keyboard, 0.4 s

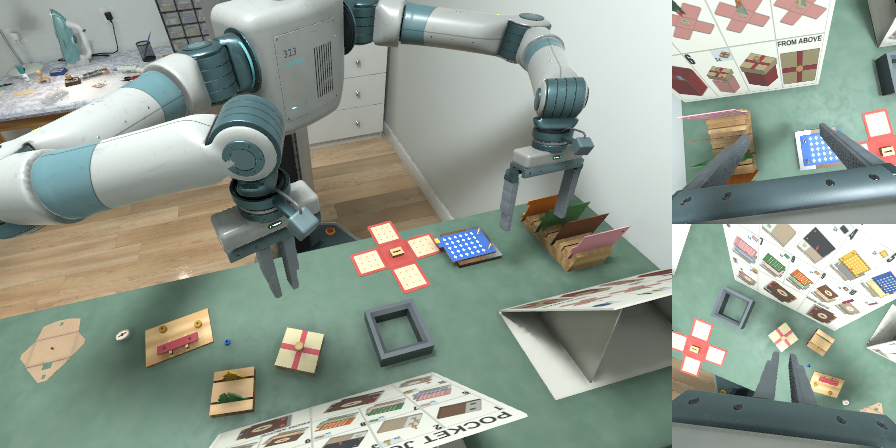R -102 448 306, -1 100 -2, -85 -2 -53, 18. L 419 559 543, 6 97 -25, -97 0 -25, 128. Base. Camera 707, -3 72 70, 100 4 0

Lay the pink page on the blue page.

L> d47 r4 w4 k15 l4
